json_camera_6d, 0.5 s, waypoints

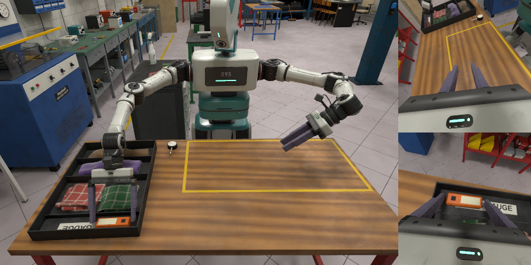R -289 289 822, 4 100 -9, -100 3 -2, 125. L 337 47 956, -73 55 40, 14 -45 88, 40. Base. Camera 1535, -2 -85 -53
{"right": {"position": [-0.289, 0.289, 0.822], "rotation": [0.012, -0.088, -0.996, -0.999, 0.034, -0.015], "gripper": 0.125}, "left": {"position": [0.337, 0.047, 0.956], "rotation": [-0.669, -0.700, -0.249, 0.144, -0.451, 0.881], "gripper": 0.040}, "base": [0.000, 0.000, 0.000]}

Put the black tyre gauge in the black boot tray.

{"right": {"position": [-0.291, 0.236, 0.811], "rotation": [0.013, -0.086, -0.996, -0.999, 0.034, -0.016], "gripper": 0.125}, "left": {"position": [0.337, 0.047, 0.956], "rotation": [-0.669, -0.700, -0.249, 0.144, -0.451, 0.881], "gripper": 0.040}, "base": [0.000, 0.000, 0.000]}
